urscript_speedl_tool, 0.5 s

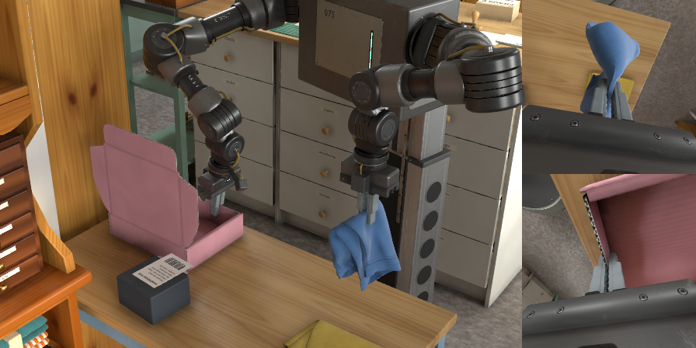R -118 1064 1780, -14 98 11, -62 0 -79, 3. L 216 860 1411, 0 100 0, 78 0 -62, 8. Base. Camera 1109, 0 47 88, 100 0 0

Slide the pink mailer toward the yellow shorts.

speedl(in_tool([0.092, -0.004, -0.018, 0.00, 0.00, 0.00]), a=5) # right
rq_move(254) # right
speedl(in_tool([0.000, 0.000, 0.000, 0.00, 0.00, 0.00]), a=5) # left
rq_move(243) # left
set_base([0.000, 0.000, 0.000])
